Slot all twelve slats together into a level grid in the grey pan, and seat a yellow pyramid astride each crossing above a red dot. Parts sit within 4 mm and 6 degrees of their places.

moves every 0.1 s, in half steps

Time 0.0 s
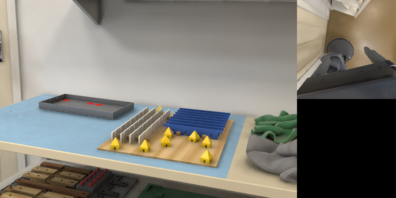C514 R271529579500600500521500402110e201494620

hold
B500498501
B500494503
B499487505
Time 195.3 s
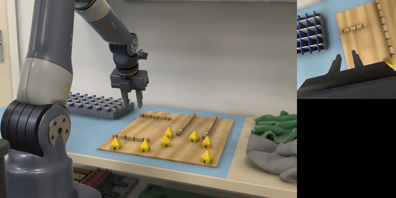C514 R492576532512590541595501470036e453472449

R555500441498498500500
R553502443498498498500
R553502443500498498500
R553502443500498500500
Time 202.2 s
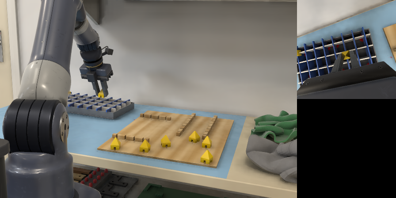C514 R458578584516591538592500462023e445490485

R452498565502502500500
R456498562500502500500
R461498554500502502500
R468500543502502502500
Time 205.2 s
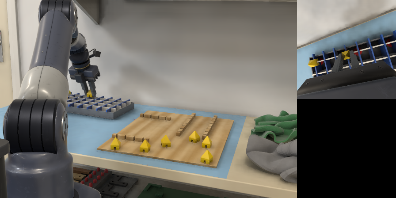C514 R445583602517590539591500459023e439505499

hold
hold
R500504498
R500502498
hold
R500500500
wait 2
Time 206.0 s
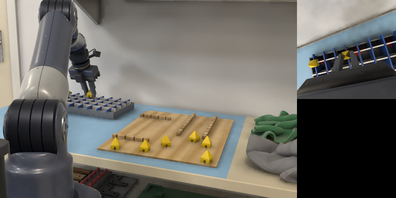C514 R445583603517591538591500459023e439505499

hold
R502498498
R502500498
R502502498
hold
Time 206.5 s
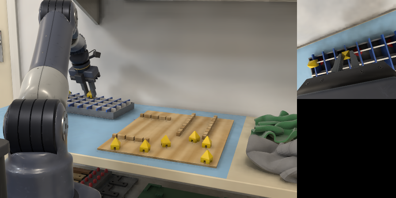C514 R445584603517591538591500459023e439505499

R502500496
R500500496
hold
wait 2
R502498498500500500515
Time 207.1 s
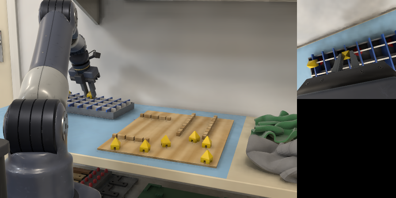C514 R445584602517591538591500459023e439505499

R502498498500500500508
hold
hold
hold
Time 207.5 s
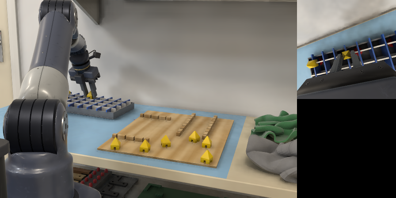C514 R445584603517591538591500459032e439505499

hold
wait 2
R499488494
R497478488
R495468484
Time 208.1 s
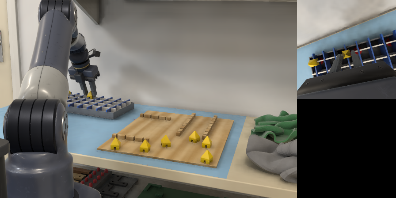C514 R445583602517591538591500459031e439504498

R495464484
R494464482
R498466478500500500505
R509476467500498500500
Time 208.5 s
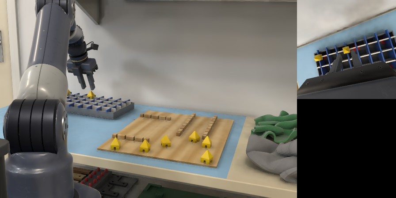C514 R443575598517591538591500459035e438499494

R520488456500494500500
R531494445500492500500
R540496436500490500500
R546498432500490502500
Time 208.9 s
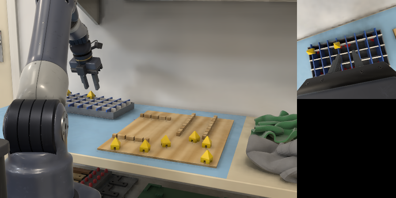C514 R449573589516591539593500464036e442490485

R544498434500492502500
R544500434500492500500
R544500432500490500500
R544500432500490500500
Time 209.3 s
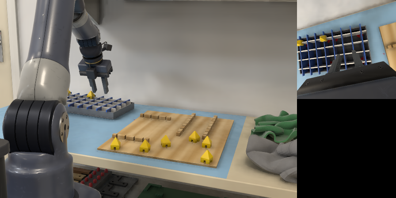C514 R460574572512590541596500471036e446482473

R544500434498490500500
R544500434498490500500
R544500432500490500500
R542500434500490500500
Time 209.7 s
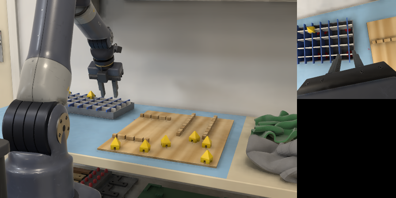C514 R469574558508591542598500479036e450477463

R540502434500492500500
R540502432500492500500
R540500430500490498500
R540500432498490498500
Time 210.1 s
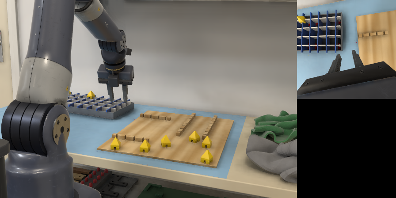C514 R478574543506590542599500486036e452473453

R542500432498490500500
R544500432500490500500
R544500434500490500500
R542502436500490500500
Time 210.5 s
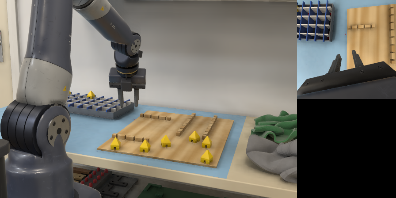C514 R488574529502590543600500494036e453471445

R542504436498490500500
R544502434498492500500
R544500432500492498500
R544500432500490498500
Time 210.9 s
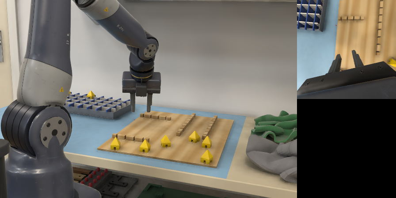C514 R498575514499590543600500501036e454470439

R544502430498490500500
R544504430498490500500
R542504430500490500500
R540502434500492500500
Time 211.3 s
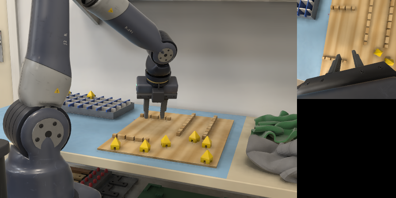C514 R506575501496590542600500508036e456470436

R539500438498492498500
R533504449498492498500
R525510462500494500500
R514520477500496500500
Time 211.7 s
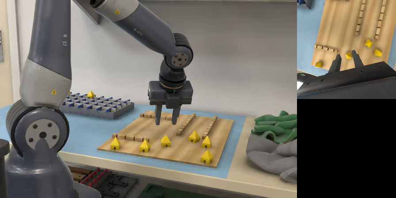C514 R514576487494590542599500515036e459470434

R507528489
R502528498
R500518500
R498510500
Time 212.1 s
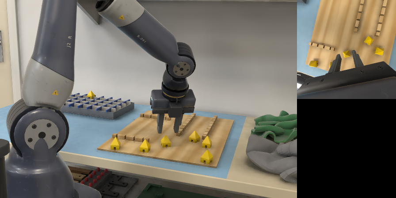C514 R515582486493590542599500516036e463471436

hold
hold
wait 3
R500500502
hold
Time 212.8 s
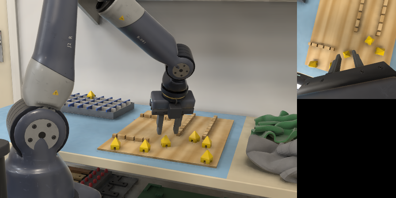C514 R515582487494591542599500516036e463471436

hold
hold
R498508500
R496516502500498500500
R496520502500496500500
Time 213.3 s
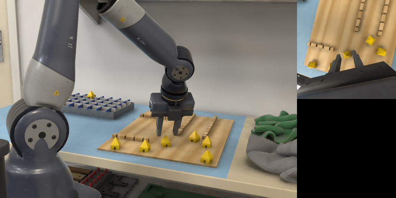C514 R515584487493591542599500516036e464472437

R496522500500496500500
R498522500
R498518500
R498514500
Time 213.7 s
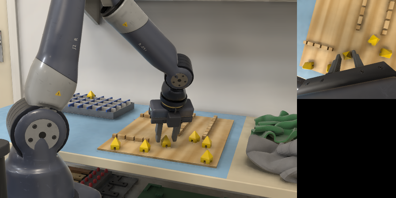C514 R514589487492591542598500518036e468473438

R500512498
R500508498
hold
hold
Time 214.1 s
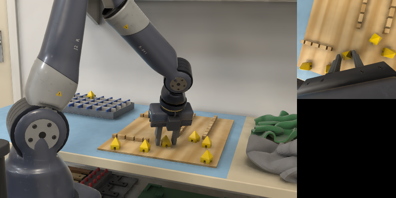C514 R514591487493591542598500518036e469473439

R500498500500500500479
hold
hold
hold
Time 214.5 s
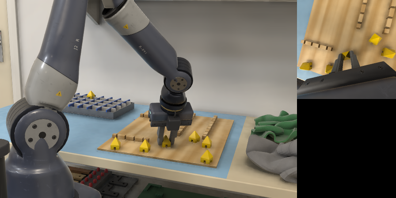C514 R514591487492591542598500518024e469473439

hold
hold
R500490500
R500478500
R500470500
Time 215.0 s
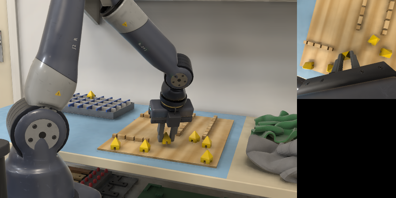C514 R514587487493591542598500518024e467473438

R500464500
R498462502
R495464507500498500500
R486474523500494500500
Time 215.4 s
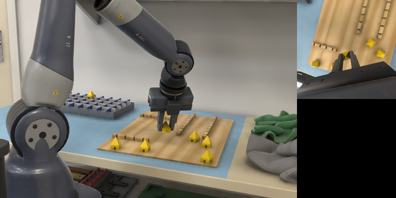C514 R513580488492591542598500519024e461471436

R478486542500490500500
R471494555500486500500
R467496561500484502500
R464498568500482502500
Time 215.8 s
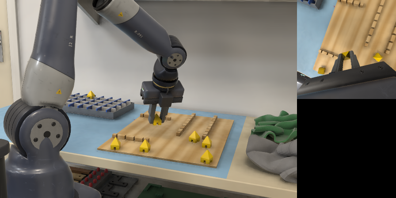C514 R507578501487591540596500529024e461471439

R464500568502482500500
R462500568502482500500
R464498568502484500500
R462498568500484500500
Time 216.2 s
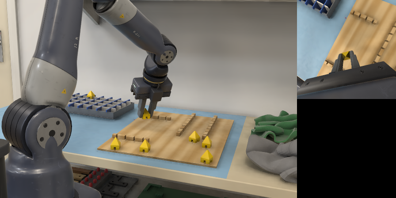C514 R498578516483591538591500542024e462473445

R464498568500482502500
R464498570502482502500
R464496570502482500500
R462496568502484500500
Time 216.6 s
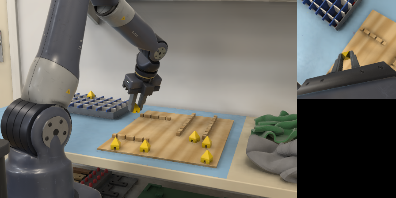C514 R490578532477591535584500554024e463475454

R462500568500484500500
R462502568500482500500
R462502568502482500500
R464500568502484502500
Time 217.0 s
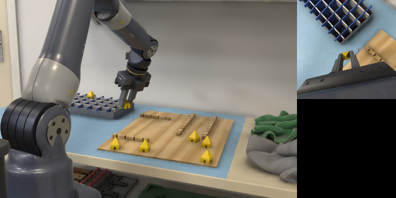C514 R481579547473591532576500565024e463479464

R464500570500484502500
R464500570500482500500
R464500568502482500500
R464498566502484500500
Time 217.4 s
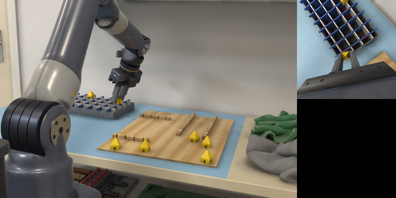C514 R473579562469591528567500574024e463486475

R464498568502484500500
R464498568502482500500
R464498568500482502500
R464498568500484502500
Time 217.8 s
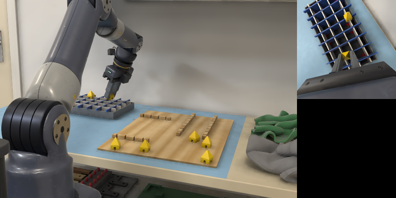C514 R465579578465591523556501583024e462494487

R464500566502484500500
R464498566502484500500
R466496565502484500500
R471496557502486500500
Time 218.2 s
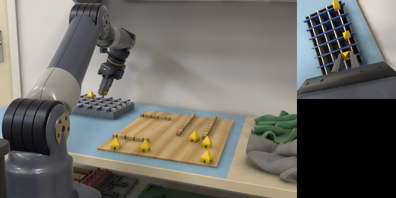C514 R457579593463591519546500589024e460507499

R476500544500488502500
R485504530500492502500
R492512517502496500500
R497512506502498500500
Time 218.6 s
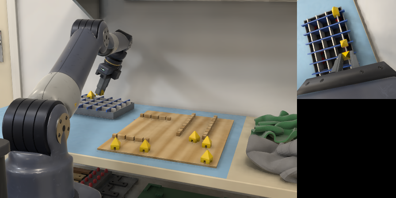C514 R454580599461591517541500591024e459518506

R500512500
R500506500
hold
R500498498
hold
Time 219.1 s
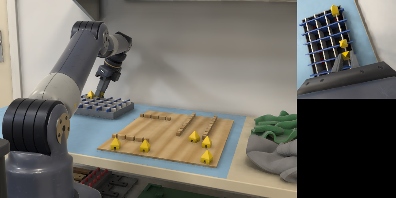C514 R454582599461591517541500591024e459519506

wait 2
R500500498
hold
R500502498
R500502496
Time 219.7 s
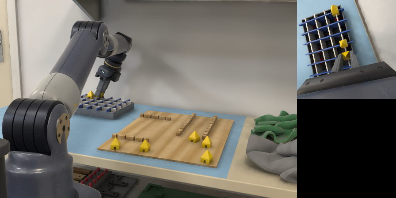C514 R454582599461591517541500591024e459519506

R500504496
R500504498
R500504498
R500502498
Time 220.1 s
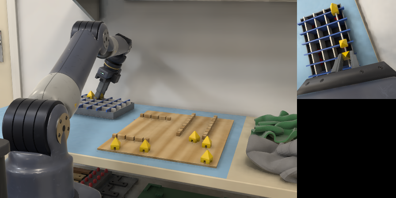C514 R453584599461591517541500591024e459519506

hold
R502500498
hold
hold
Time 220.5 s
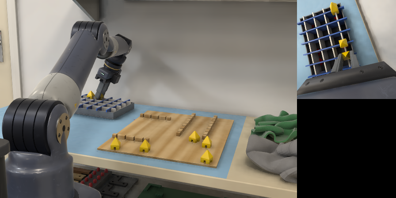C514 R454584599461591517541500591024e459519506

hold
hold
hold
R500496496
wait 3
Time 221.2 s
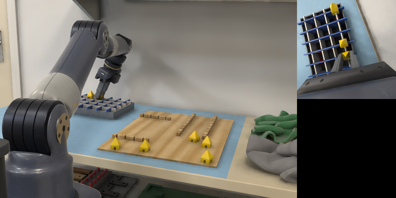C514 R453584598461591517541500591024e459519506

R502498498500500500514
R502498498500500500508
hold
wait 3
R504490496
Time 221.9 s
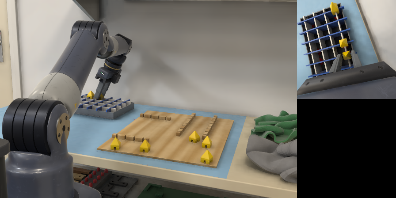C514 R454584598461591517541500591032e459519506

R507480493
R511472491
R513468491
R515464491
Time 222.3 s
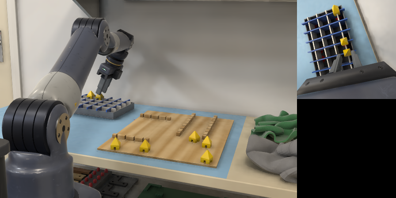C514 R456579597461591517541500591032e460517505

R517464488500500500505
R522474480500506500500
R529484467500512500500
R538490452500518500500
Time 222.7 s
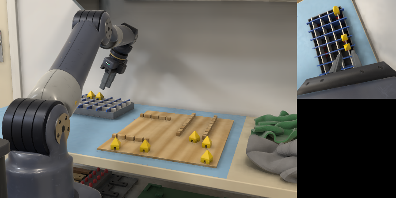C514 R461573593462591519545500589032e462510500

R543496442500522500500
R546500436500524500500
R546502436500524500500
R548500435500524500500
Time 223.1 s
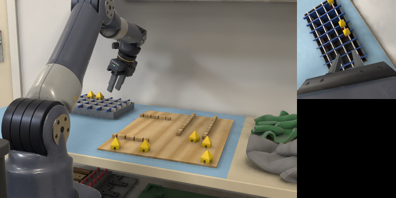C514 R471573580466590526560500580037e464496488

R548496437500524500500
R547498439498524500500
R549500439498524498500
R551500439500524498500
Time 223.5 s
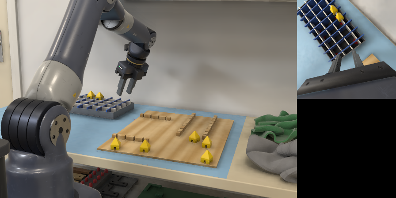C514 R482574567471591531574500567037e466488477

R548500437500524500500
R548500437500524500500
R548500437500524500500
R548502437498524500500
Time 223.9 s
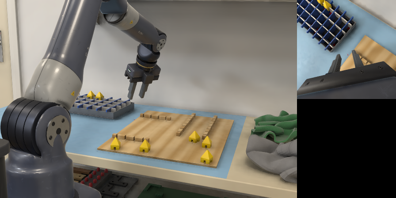C514 R491574555477590536584500554037e467482467

R548504437498524500500
R546500437500524498500
R544498438500524498500
R542500436500524500500
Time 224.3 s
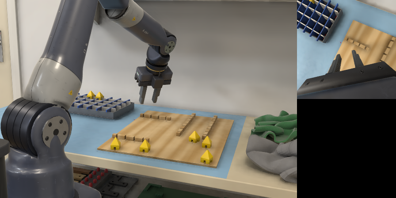C514 R503574540485591540593500536037e467478459

R544502434500524500500
R546500436500524500500
R546500437498524500500
R548502435498524500500
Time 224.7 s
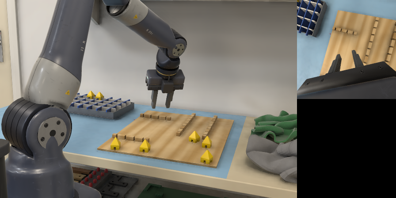C514 R513575526492590542598500518037e467476451

R548504437500524500500
R549502439500524498500
R547500439498524498500
R548500437498524500500
